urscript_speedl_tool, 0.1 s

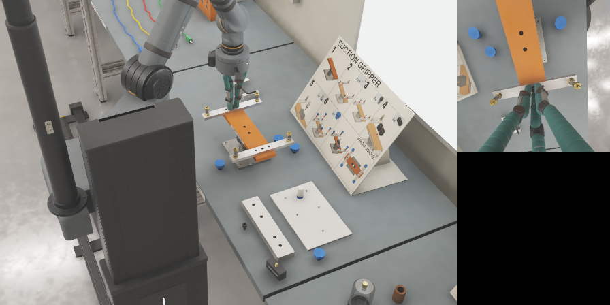R 16 1155 1490, 1 100 0, -58 0 -82, 10. Base. Camera 1273, 0 67 74, 100 0 0

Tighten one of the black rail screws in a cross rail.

speedl(in_tool([0.000, 0.000, 0.000, -0.01, 0.01, 2.25]), a=5)
rq_move(254)
set_base([0.000, 0.000, 0.00])
